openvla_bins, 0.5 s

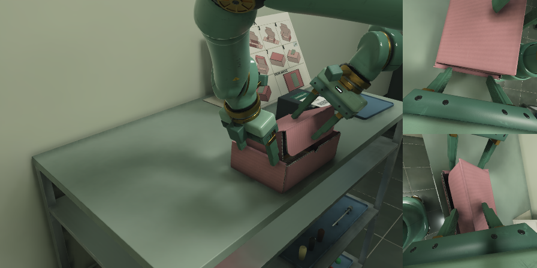R 238 -22 811, -55 68 48, -60 -73 34, 54. L 122 38 784, 31 67 68, 68 34 -65, 79. Base. Camera 1290, 1 -89 -45

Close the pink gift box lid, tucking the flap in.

130 135 130 118 131 120 126 128 128 128 128 128 128 185 128 128 128
